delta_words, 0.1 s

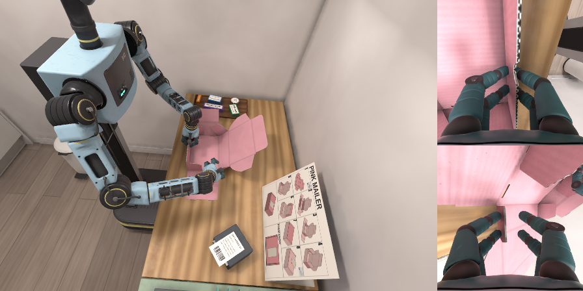R 44 879 538, 25 65 72, -51 -54 67, 27, tips 18 -22 131, 19 22 131, -19 21 131, -19 -23 132. L -101 913 716, -11 99 1, -99 -11 3, 0, tips 19 5 130, 19 -8 130, -19 -7 130, -19 6 131. Base. Camera 950, 5 79 61, 100 -6 0

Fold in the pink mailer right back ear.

R left 4 up 11 away 31 tipaway 0 close 2t501501500i500500500m500500500r500503499 L right 0 tipaway 0t500479488i500529482m500527483r500471481 B500500500
